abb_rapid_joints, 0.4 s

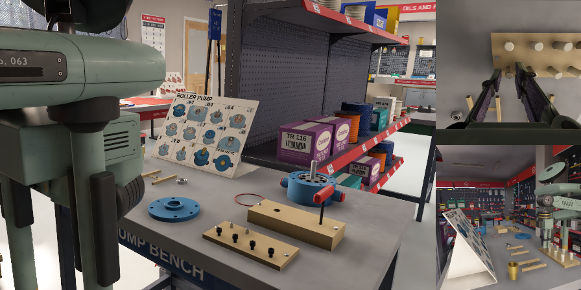R joints -115 103 73 115 -109 -100 -4, 463 343 48, 0 1 -100, 0 100 1, 26. Torso joints 594. Base. Camera -161 -561 399, 78 58 -24, 61 -79 3
MoveAbsJ [-115.1,102.6,72.6,115.2,-108.7,-99.8,-3.5], vmax, fine, tool0;
g_MoveTo 26.3;
Set_torso [593.8];
Set_base [0.0,0.0,0.0];

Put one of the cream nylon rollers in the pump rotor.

MoveAbsJ [-115.0,102.6,72.6,115.2,-108.7,-99.8,-3.7], vmax, fine, tool0;
g_MoveTo 20.7;
